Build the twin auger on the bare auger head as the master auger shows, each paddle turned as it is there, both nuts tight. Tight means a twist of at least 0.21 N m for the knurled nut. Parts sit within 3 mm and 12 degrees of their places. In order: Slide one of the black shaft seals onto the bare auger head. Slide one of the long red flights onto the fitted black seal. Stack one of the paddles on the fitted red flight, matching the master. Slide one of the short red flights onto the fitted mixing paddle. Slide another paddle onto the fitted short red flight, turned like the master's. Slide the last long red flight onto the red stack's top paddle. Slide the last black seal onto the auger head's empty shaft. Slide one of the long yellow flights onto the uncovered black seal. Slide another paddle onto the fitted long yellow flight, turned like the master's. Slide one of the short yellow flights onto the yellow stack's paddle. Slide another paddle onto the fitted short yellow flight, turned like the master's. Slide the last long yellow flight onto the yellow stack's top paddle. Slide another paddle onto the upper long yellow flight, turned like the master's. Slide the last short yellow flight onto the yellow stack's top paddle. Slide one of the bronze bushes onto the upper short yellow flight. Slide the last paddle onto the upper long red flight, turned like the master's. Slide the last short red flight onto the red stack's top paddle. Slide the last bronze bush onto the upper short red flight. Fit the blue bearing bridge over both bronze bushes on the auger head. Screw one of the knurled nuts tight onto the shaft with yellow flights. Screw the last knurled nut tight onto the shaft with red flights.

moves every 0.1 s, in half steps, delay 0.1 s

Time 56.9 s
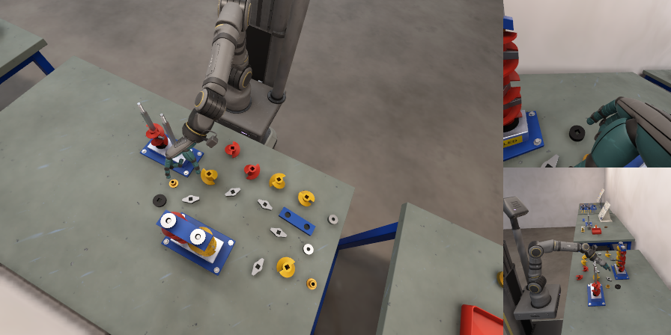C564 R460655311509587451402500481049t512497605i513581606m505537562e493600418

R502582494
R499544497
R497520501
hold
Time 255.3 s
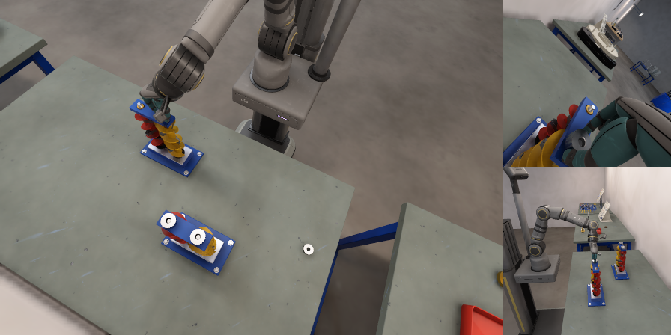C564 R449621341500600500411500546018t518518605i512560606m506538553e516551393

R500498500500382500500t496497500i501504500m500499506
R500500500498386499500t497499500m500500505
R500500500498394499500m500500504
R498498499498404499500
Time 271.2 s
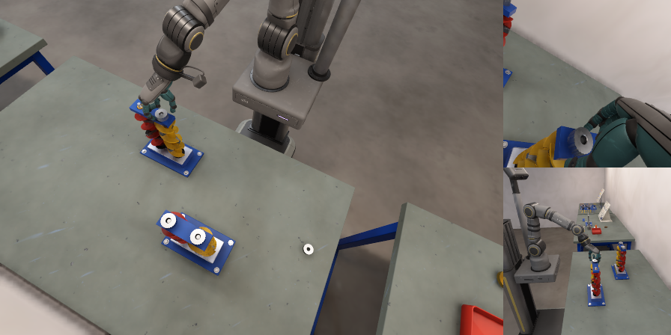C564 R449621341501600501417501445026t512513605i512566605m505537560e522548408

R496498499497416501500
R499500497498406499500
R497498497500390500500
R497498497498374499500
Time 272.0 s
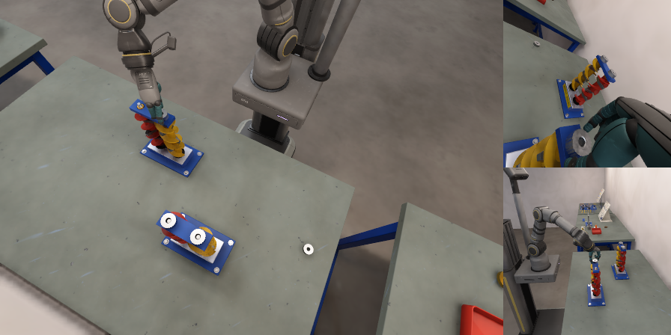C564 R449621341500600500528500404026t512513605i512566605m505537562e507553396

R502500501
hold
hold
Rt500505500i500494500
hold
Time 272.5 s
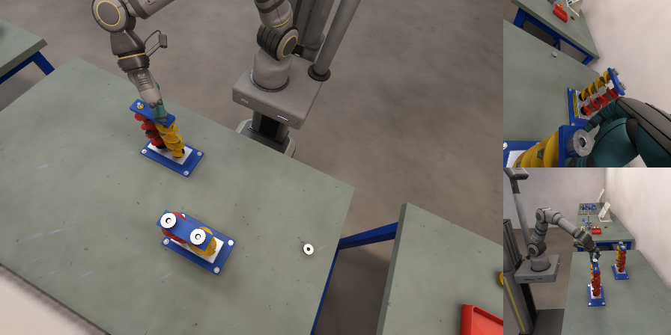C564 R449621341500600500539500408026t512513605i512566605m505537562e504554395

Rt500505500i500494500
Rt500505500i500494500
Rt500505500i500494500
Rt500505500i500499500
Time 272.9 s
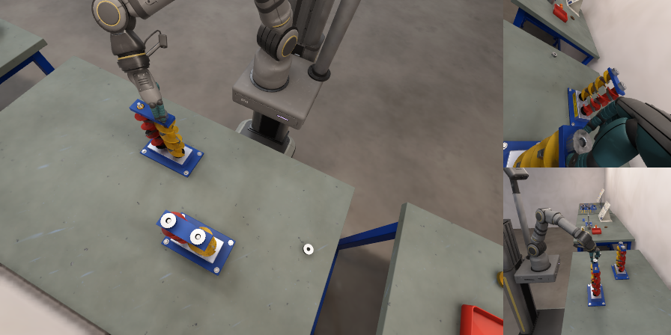C564 R449621341500600500539500408017t513518605i512559606m505537562e504554395

Rt500501499i501496499
Rt501511497i502486496m500500499
Rt502521493i504476492m500500497
Rt503528490i505471488
R500500500500522500500m500500497
R501500498502564501500m500500497
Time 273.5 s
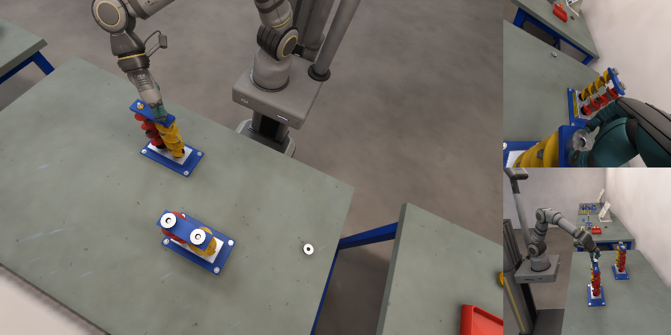C564 R449621340500600500539500408012t513521604i513556605m505537560e504554395

R499498497500578500500
R498498499500556500500m500500497
R496500499498524499500t509528490
hold
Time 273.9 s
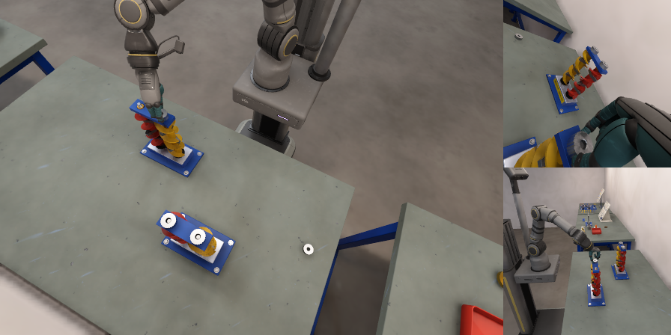C564 R449621340500600500503500400012t506521604i514555605m505537556e511551400

R496498501500502500500t512528490i504474489m500500498
hold
hold
Rt513528489m500501498
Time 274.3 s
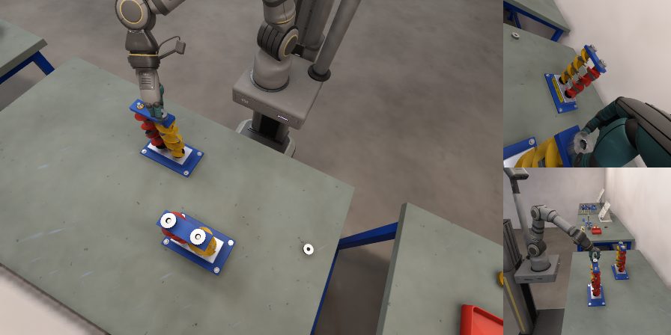C564 R449621340500600500502500400012t507521604i513555605m505537554e512550400

R496500501500510500500
R496500501500526500500
R496498501500532500500
R496498501500524500500
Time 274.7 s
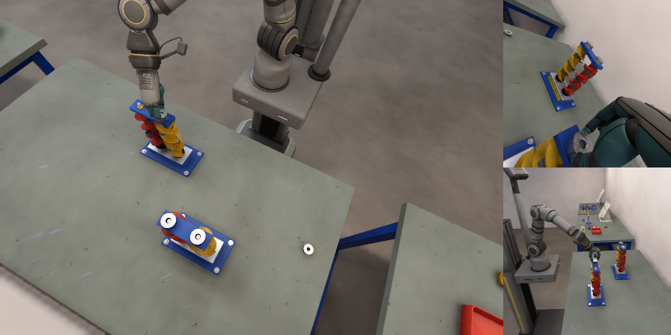C564 R449621340501600500494500400013t508521604i513555605m505538552e512550401

hold
Rt513529489i504475489
hold
hold
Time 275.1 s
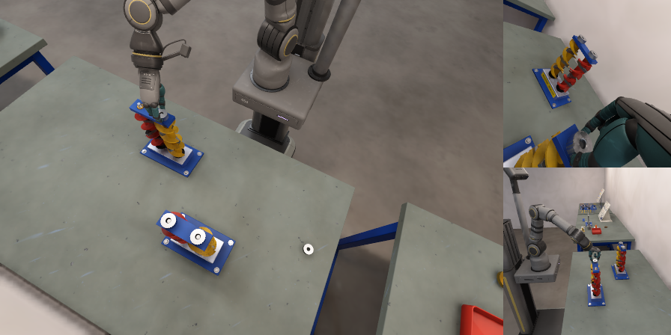C564 R449621340501600500487500401013t509521604i515555605m505538552e514549402

R498500499500518500500
R498500499500534500500
R498498499500532500500t513529489i502474489
hold
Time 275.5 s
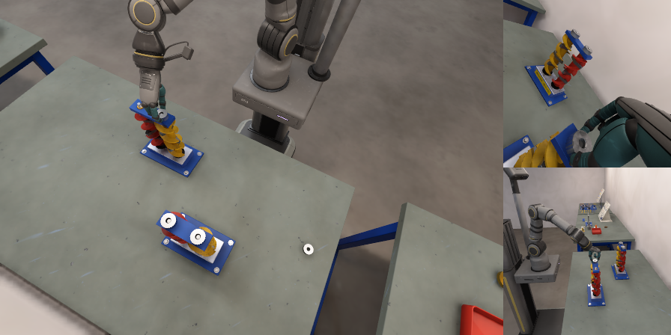C564 R449621340501600500476500403013t509521604i515555605m505538552e515549403

Rt515529489
hold
Rt516529488
R497500501500506500500
R497500501500520500500
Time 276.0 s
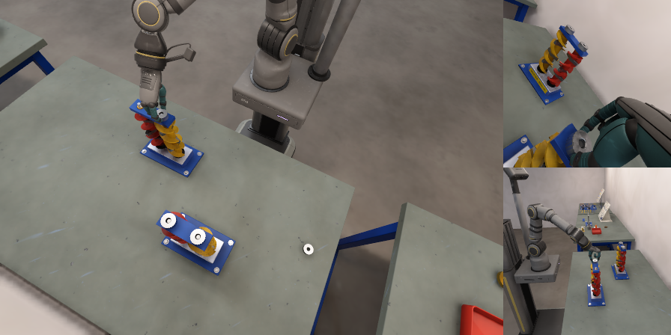C564 R449621340501600500472500404013t509521604i516555605m505538552e516549404

R500500500500534500500
R498498499500532500500t516529488
hold
hold
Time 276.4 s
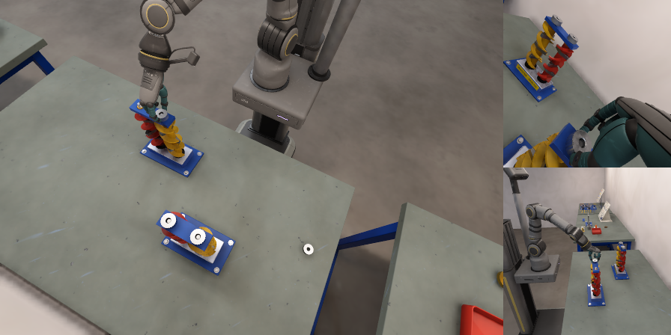C564 R449621340501600500458500409013t510521604i516555606m505538552e518548406

hold
R500500500502520501500
R500500500502536501500
R500498500500534500500
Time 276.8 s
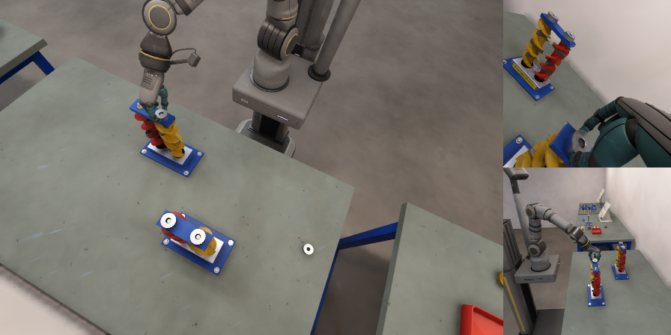C564 R449621340500600500450500413013t510521604i516555606m505538552e519548407

hold
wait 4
R497500501
R497500503502504501500
hold
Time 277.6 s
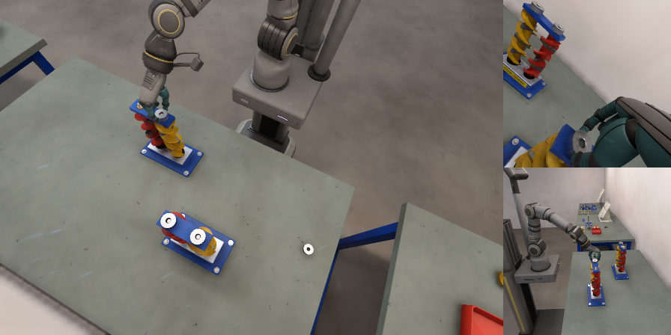C564 R449621340501600499444500417013t508521604i516555606m505538552e520548407

Ri501473488
hold
hold
R497498503500522500500
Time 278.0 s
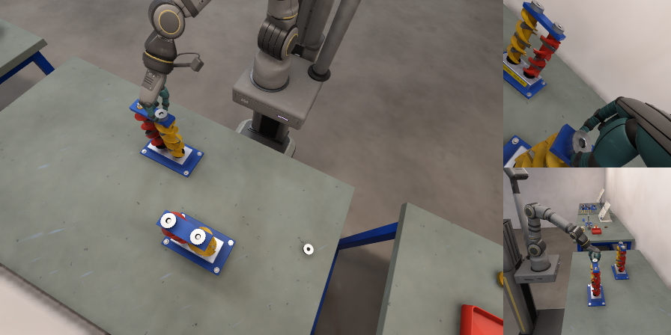C564 R449621340500600500444500417013t509521604i516556606m505538552e520548407

R497498503500536500500
R497498503500534500500
hold
hold
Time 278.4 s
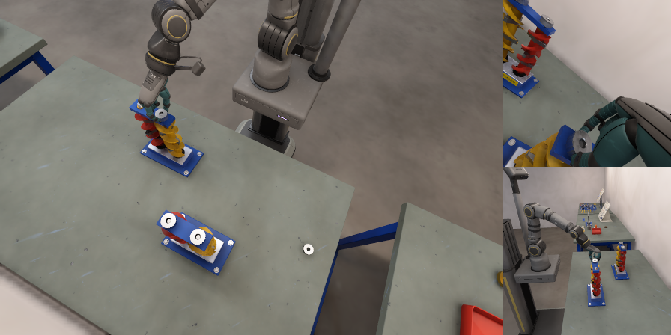C564 R449621340500600500433500426013t508521604i516556606m505538552e521548408

hold
R497498503500522500500
R497500503500538500500
R497498503500536500500
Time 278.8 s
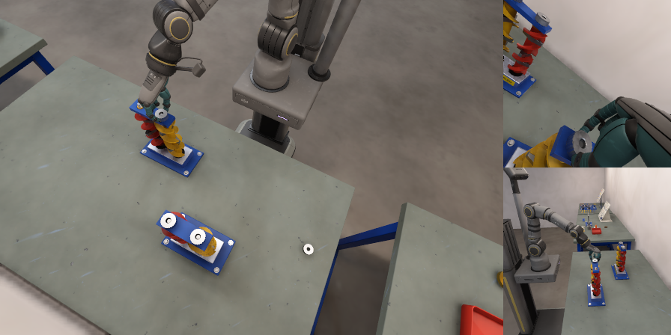C564 R449621340500600500429500430013t507521604i516556606m505538552e522548408

hold
R496498505
hold
hold
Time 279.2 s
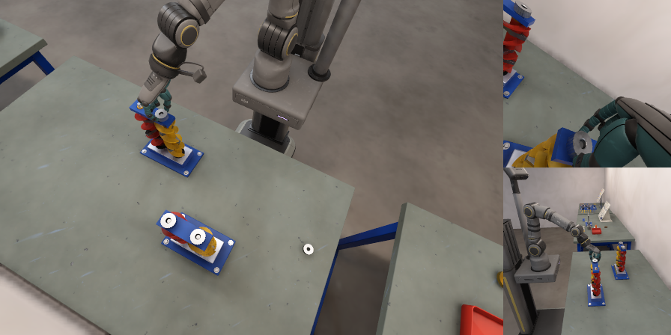C564 R449621340500600499422500438012t505521604i516555605m505538552e522548408

R496498505502522501500
R496498505502538501500
R496498505500536500500
R496498505500522500500
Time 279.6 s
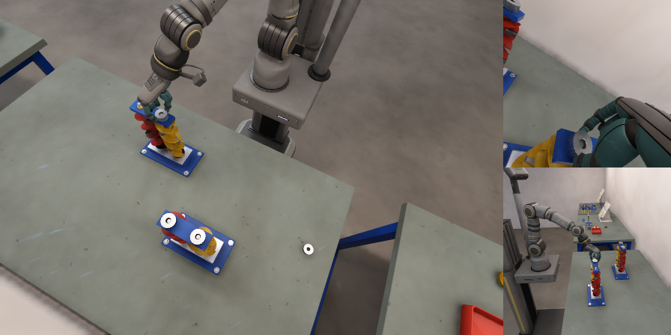C564 R449621340500600499414500449012t504522603i516555605m505538552e522548408

R495498507
hold
Ri503476489
Rt511522493i502481493
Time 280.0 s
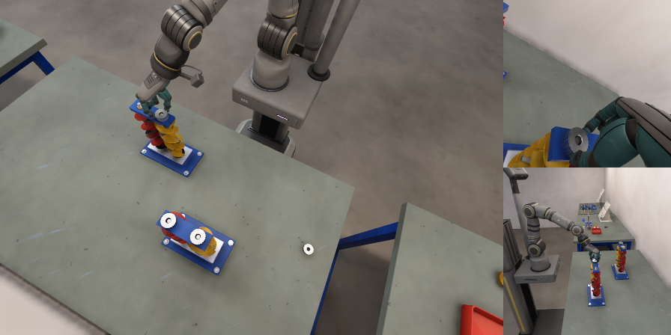C564 R448621342500600499412499452011t510522604i514555605m505538552e522548408

Rt505508498i501493498
Rt500499500i501500500
Rt501499500i500501500
R503500497501496498500t502498500i500501500
R505500498501472498500t502498500i500501500
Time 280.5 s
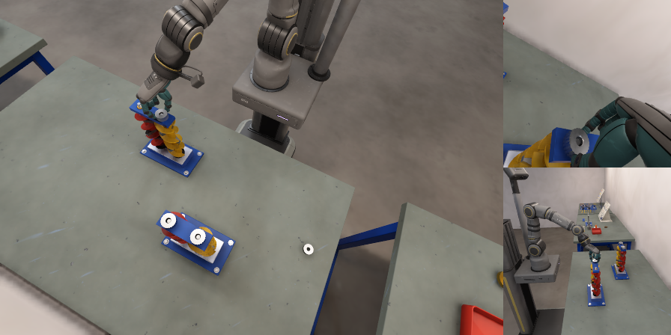C564 R448621341500600499412500452014t507520604i514557606m505538552e522548408

R504502499501444498500t503494500i500505500m500500502
R502500501500434500500t503490500i500511499m500499505
R498498499499454502500i500512499
R498498499t502495500i499508499m500500505
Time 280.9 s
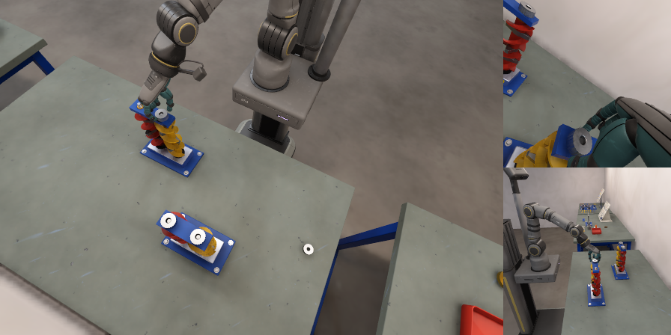C564 R449621341501600500427501432023t510514604i514564605m505537554e522548409

Ri499501500m500500505
hold
Rt501500501m500500503
Rt501506500i500495500
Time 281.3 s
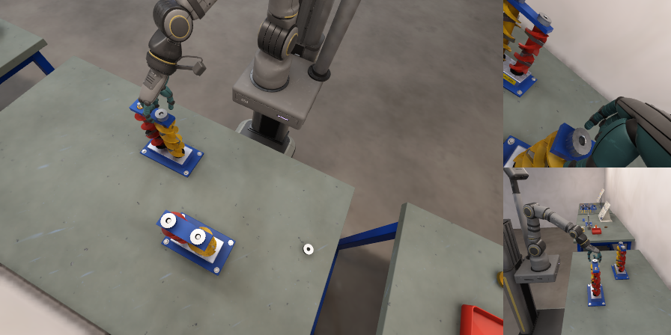C564 R449621341500600500433500426031t512509604i513570605m505537561e522548409

Ri500495500
Rt500505500i500495500
Rt500504500i500495500
Rt500504500i500496500
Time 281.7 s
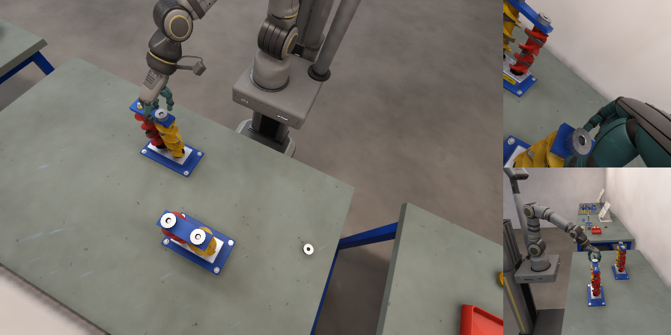C564 R449621341500600500433500426023t513514604i513565605m505537562e522548409

Ri500496500
Rt500503500i500496500
Rt500503500i500501500
Rt499504500
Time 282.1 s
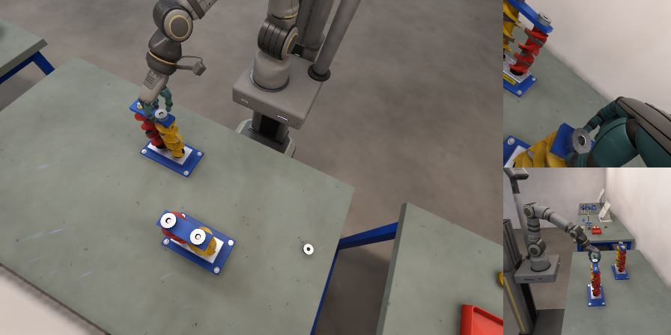C564 R449621341500600500433500426018t513519604i513561605m505537562e522548409

hold
Rt500501500
Rt501507499i501491499m500500499
Rt501514496i502484497m500500497
Rt501512497i501488498
R498500499501510498500t501512497i501488498m500500497
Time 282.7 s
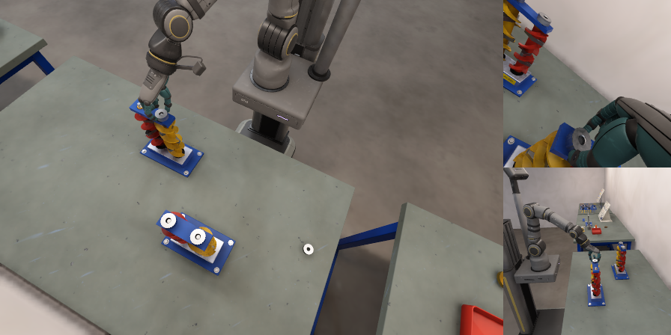C564 R449621341500600500433500426013t513522604i513560605m505537560e522548409

R499500497501536498500i501488497m500500497
R499500497501562498500
R497500497499568502500t502512497m500500497
R496498499499548502500t504515496i502487497
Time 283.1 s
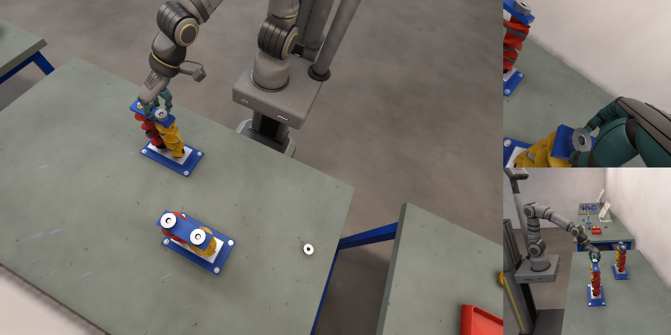C564 R449621341501600500418501443013t510522604i513559605m505537557e522548408

Rt505518495i502484496m500500498
Rt506521493i502482495m500500498
Rt507524491i502480493
Rt508527490i503478492m500501498
R496500499500506500500t508528489i503477491
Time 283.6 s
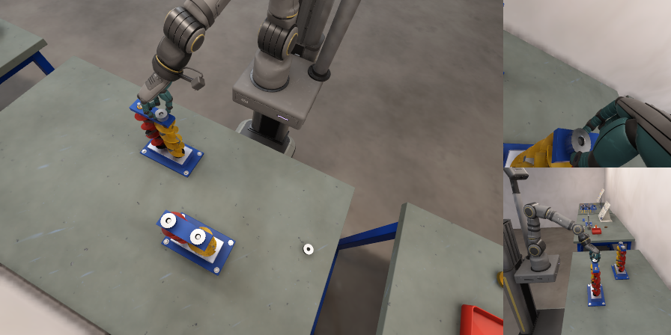C564 R449621341500600500410500456012t509522604i513557605m505537554e522548408

R496500499500522500500
R497500497500532500500t508528489
R496498499500528500500
hold
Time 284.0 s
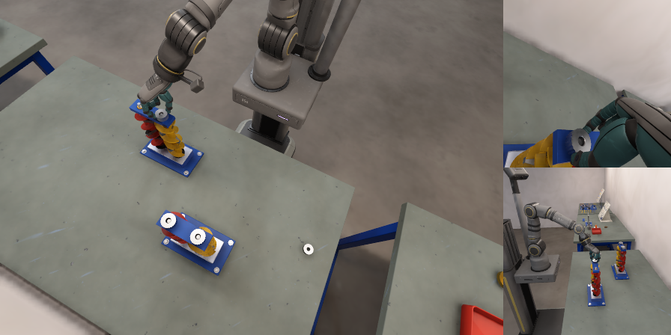C564 R449621341500600500407500464012t508523604i513557605m505538553e522548407

Rt512528489
hold
hold
R497498501500518500500t514528489i503478492
R497498501500534500500
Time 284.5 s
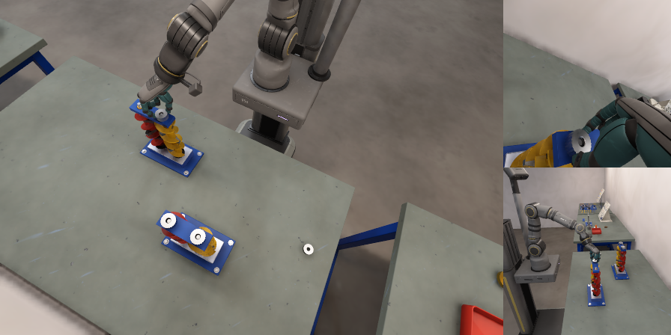C564 R449621341500600500405500470012t507522604i514557605m505538553e522548406

R497500501500532500500
hold
Rt516528488i500478491
R498498499
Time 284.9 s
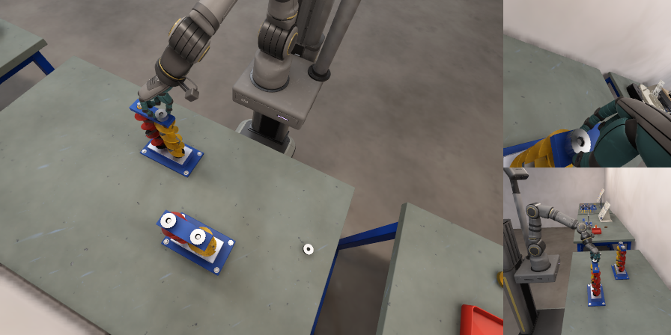C564 R448621341500600500401500485011t507523604i517556605m505538553e521548405

hold
R497498497500506500500t517527488i498477490
R499500497500520500500
R499500497500532500500
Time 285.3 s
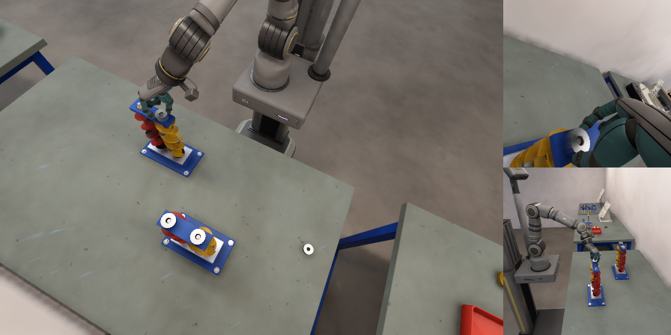C564 R448621341500600500401500487011t508523604i520556605m505538553e521548404

R499500496500530500500t517527488i496476489
hold
hold
R497498497
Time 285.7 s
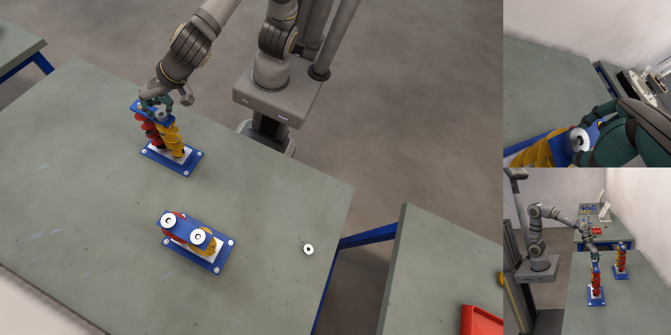C564 R449621341500600500400500501010t508524603i522555605m505538553e520548402

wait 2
Rt512521492i495477490
Rt505507499i497493498
Rt500499500i500501500
R499500497500494500500t501499500i500502500
R501500498500464500500t502499500i501502500
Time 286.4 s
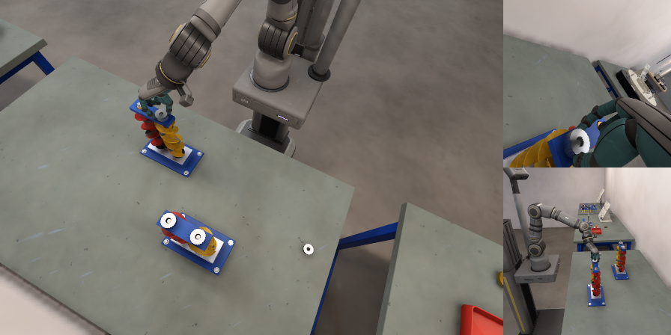C564 R448621341500600500400500501013t505521604i522556605m505538553e520548402

R503500499501426498500t502499500i501502500
R503500499501404498500t504492500i499508501m500499503
R500500500500404500500t505488500i496513501m500499506
R498500499498410499500i493513500m500498506
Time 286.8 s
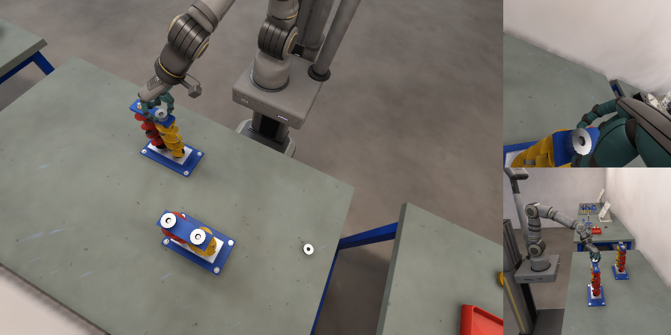C564 R449621341501600501406501467017t508519604i522560605m505538553e522548407

R496498501498424499500t503495501i493507500m500500506
R496498499497450501500i496501500m500500504
Ri497497500
hold
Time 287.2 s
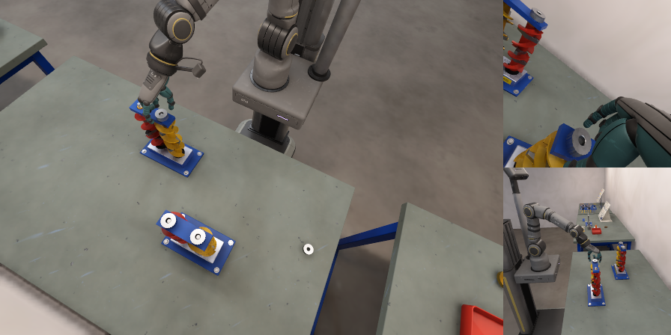C564 R449621341500600500431500428032t512509604i515572606m505537561e522548408

Rm500500501
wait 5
Rt500503500i499497500
Rt500504500i499496500
Rt501504500i500495500
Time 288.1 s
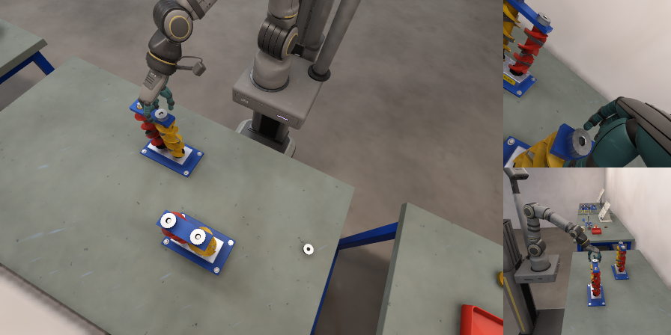C564 R449621341500600500433500426028t512511605i513568606m505536562e522548408

Rt500504500i500494500
Rt500504500i500494500
Rt500505500i500494500
Rt500504500i500493500
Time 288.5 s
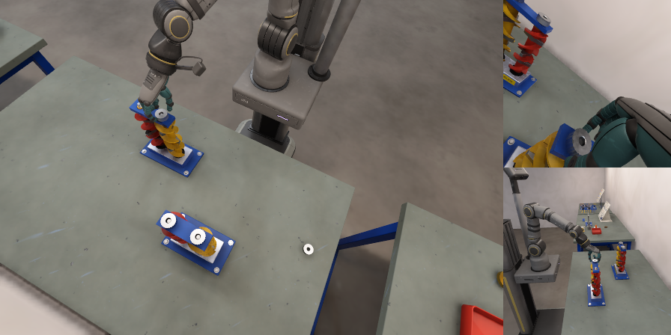C564 R449621341500600500433500426021t513515605i512562606m505536562e522548408

Rt500505500i500498500
Rt500505500i500499499
Rt500502500
Rt501508498i502486497m500500499
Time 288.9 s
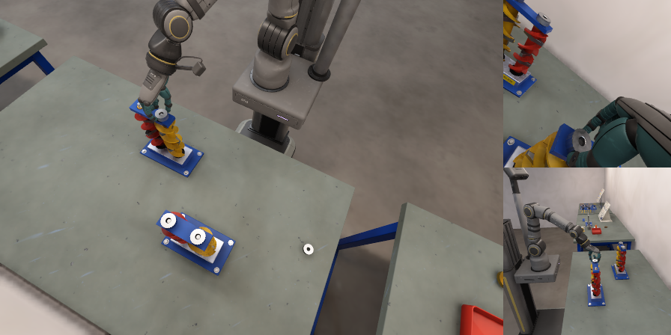C564 R449621341500600500433500426016t513520605i512561606m505536562e521548408

Rt501518494i503476493m500500497
Rt502527490i505468488
R501500498t503527490m500500497
R503500499501508498500m500500497
R503500499501532498500
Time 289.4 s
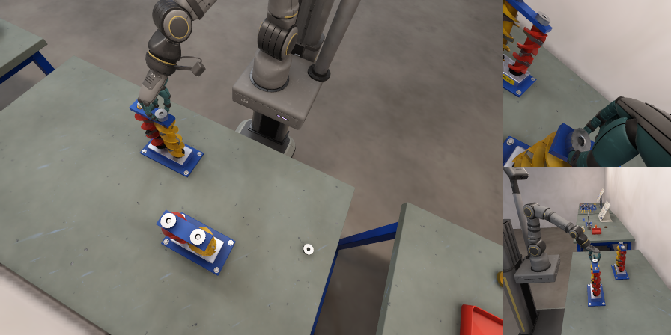C564 R448621341500600500433500426013t512521604i513557606m506536559e521548408

R501500496501558498500m500500497
R501500496500568500500
R499500497499550502500
Rt510527490m500500498
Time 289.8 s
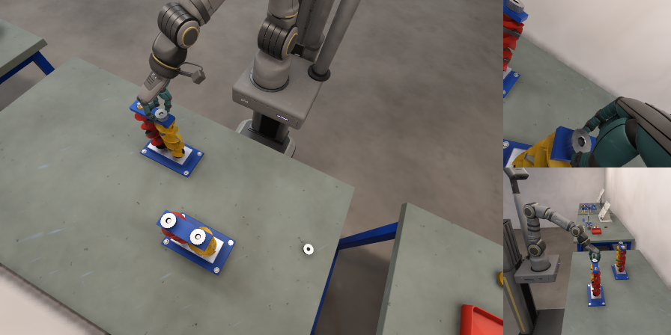C564 R449621341501600500413500450012t507521604i514556606m506537556e522548408

hold
hold
R497500501501518498500t512528490m500501499
R497500501501534498500
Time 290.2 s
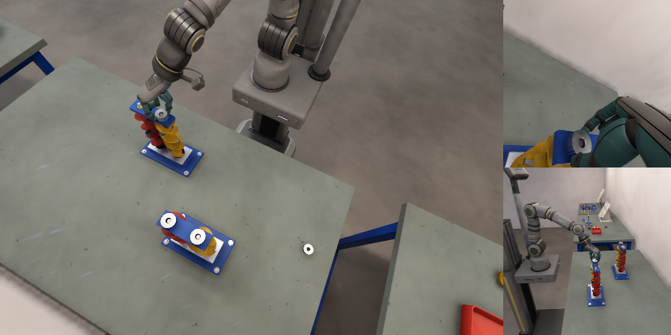C564 R448621340500600499411500455012t508521604i515556606m506537554e522548408

R497500501500532500500
Rt513528489i503473488
hold
hold
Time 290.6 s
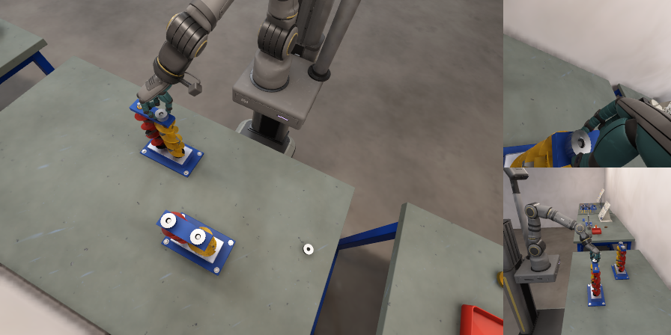C564 R448621341500600499405500470012t507521604i515555606m506538553e522548406

R500500500503520499500t515528489i504475489m500500499
R502500501500534500500
R501500498500532500500
R501500496500518500500t516528489i501473488
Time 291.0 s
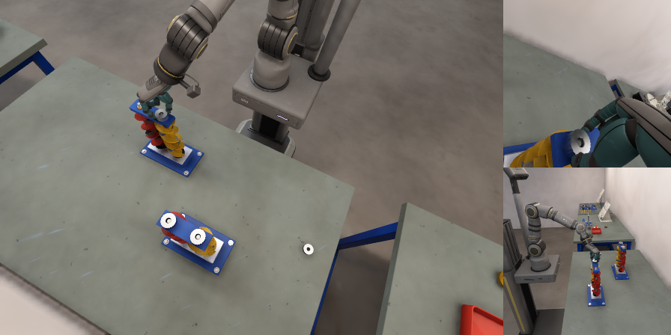C564 R448621341500600500402500478012t507521604i517555606m506538553e521548405

hold
hold
Rt518528488
R500500500500504500500
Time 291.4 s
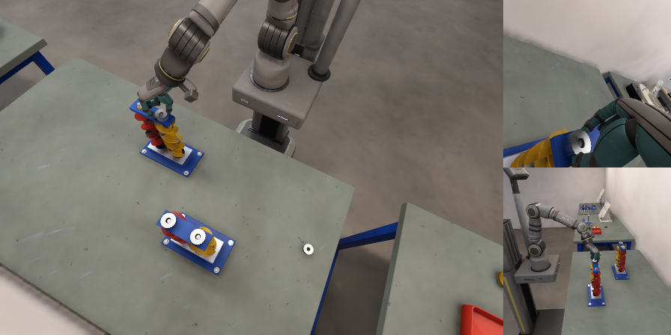C564 R448621341500600500401500485012t507521604i515555606m506538552e521548404

R500500500500520500500
R500500500500534500500
R500500500500532500500
hold
